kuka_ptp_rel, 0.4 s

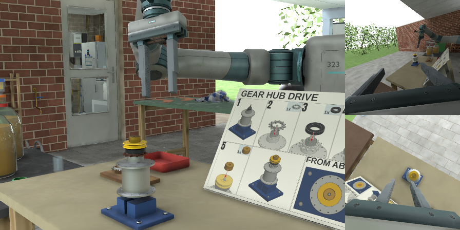R joints 91 49 -59 92 -90 103 36, 670 -319 280, 26 19 -95, 15 -98 -16, 54. L joints 43 42 8 87 -67 87 -42, 652 356 302, 35 -93 -10, -93 -35 4, 128. Torso joints 608. Base. Camera 1398 176 333, -84 -53 -12, -53 85 -1

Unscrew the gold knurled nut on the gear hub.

R: PTP_REL {A1 7.33, A2 -6.58, A3 -18.66, A4 -17.24, A5 3.25, A6 1.63, A7 -8.92}
L: PTP_REL {A1 0.23, A2 0.09, A3 -0.04, A4 0.11, A5 0.04, A6 -0.01, A7 0.29}
SET_torso({t1 -2.3})
